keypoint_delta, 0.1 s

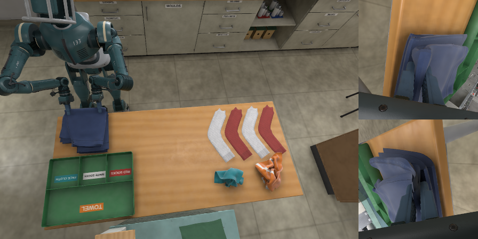R -642 1272 553, 9 67 -74, -7 75 66, 8. L -441 1269 577, 9 67 -74, 8 -74 -66, 13. Base. Camera 1323, 7 92 38, 100 -8 0

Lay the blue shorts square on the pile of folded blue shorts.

R500497500500503504501496498 L500496500500504504500496497 B500500500
